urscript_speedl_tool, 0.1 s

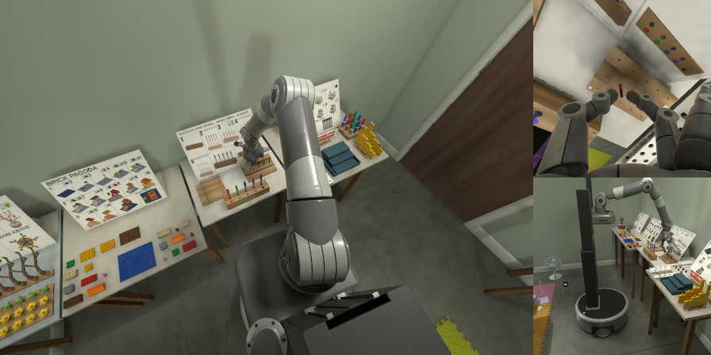R -77 946 683, -3 99 10, 47 -8 88, 13, tips 0 -19 175, 30 125 157, 0 17 178, -30 125 157. Base. Head -20 58. Camera 1810, 0 85 53, 100 0 0

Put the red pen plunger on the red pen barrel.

speedl(in_tool([0.000, 0.000, 0.000, 0.00, 0.00, 0.00]), a=5)
rq_move(233)
set_thumb([0.000, 0.000, 0.000])
set_index([0.000, 0.000, 0.000])
set_middle([0.000, 0.000, 0.000])
set_ring([0.000, 0.000, 0.000])
set_base([0.000, 0.000, 0.00])
set_head([0.00, 0.00])
